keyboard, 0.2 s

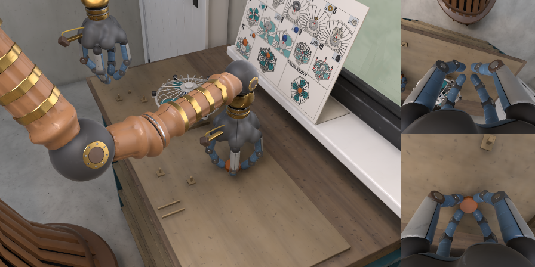R 93 788 785, 0 100 0, 8 0 100, 41, tips 0 -29 179, 31 0 180, 0 31 179, -30 0 179. L -268 629 992, 0 100 0, -100 0 7, 24, tips 0 22 179, 22 0 179, -1 -22 179, -22 0 179. Base. Camera 819, 0 65 76, 100 0 0

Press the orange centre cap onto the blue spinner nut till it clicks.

R> x15
